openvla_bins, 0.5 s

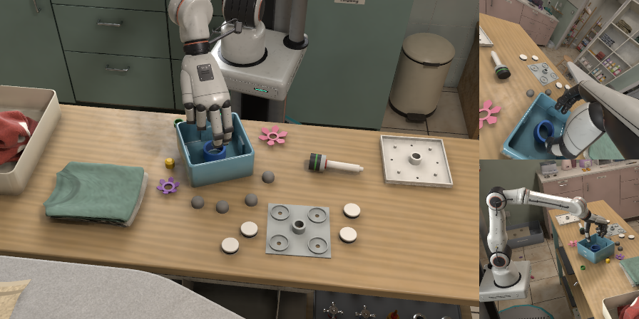R -61 -80 1430, -2 70 72, 28 69 -67, 70, tips 22 21 177, 34 112 178, 9 112 178, -14 57 93, -31 55 85. Camera 1087, 1 -70 -72

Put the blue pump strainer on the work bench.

127 156 160 128 128 128 124 128 131 128 128 125 128 128 125 128 128 128 128 128 128 128
